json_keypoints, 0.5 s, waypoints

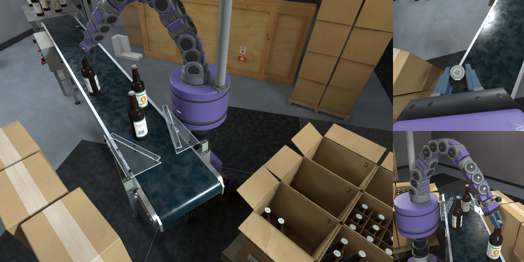R 502 -469 1228, 40 -53 -75, -79 -61 0, 33. Base. Camera 693 988 1875, -41 -60 -69, -83 56 0
{"arm": {"points": [453.5, -405.3, 1318.0, 522.9, -452.4, 1228.2, 480.8, -484.7, 1228.3]}, "base": [0.0, 0.0, 0.000]}

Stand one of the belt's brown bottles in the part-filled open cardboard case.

{"arm": {"points": [461.0, -391.2, 1381.2, 518.2, -447.8, 1291.6, 502.5, -460.3, 1291.8]}, "base": [0.0, -0.1, 0.000]}
